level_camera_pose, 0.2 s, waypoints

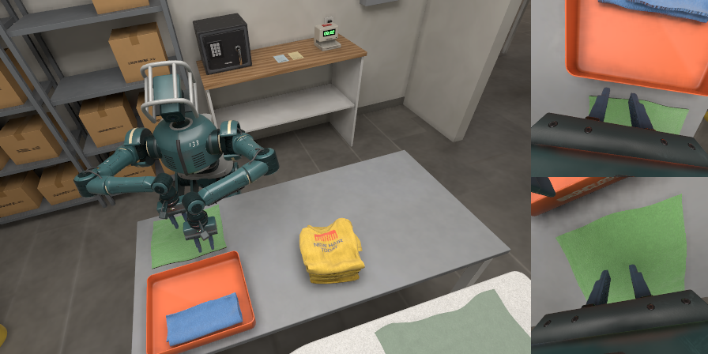R -418 917 757, 7 99 -8, -98 5 -21, 34. L -304 918 641, 0 99 -14, -98 -3 -22, 34. Base. Camera 1818, -6 68 73, 100 9 0
R395729439507599492402505479034 L424730410500599486402497478034 B500500500

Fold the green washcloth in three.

R401731449505600494403504477034 L426731415500599488403497477034
